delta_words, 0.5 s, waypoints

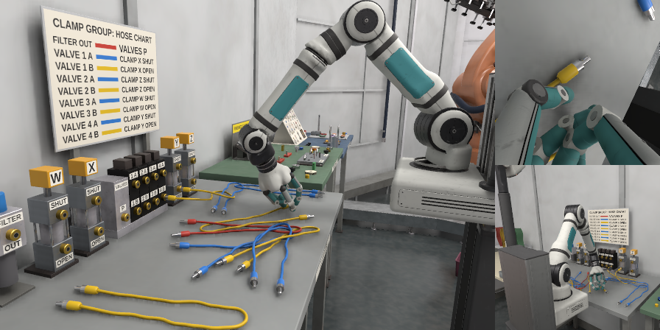R 130 363 1095, 46 84 29, 73 -17 -66, 26, tips 0 -20 146, -20 7 93, 12 16 146, -13 18 147, 12 4 124. Base. Camera 393, 0 22 98, 100 -1 0

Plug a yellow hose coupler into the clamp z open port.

R left 6 up 7 away 23 tipaway 1 ccw 6 open 1t500500500i500500501m500500500r500500500l500500500 B500500500
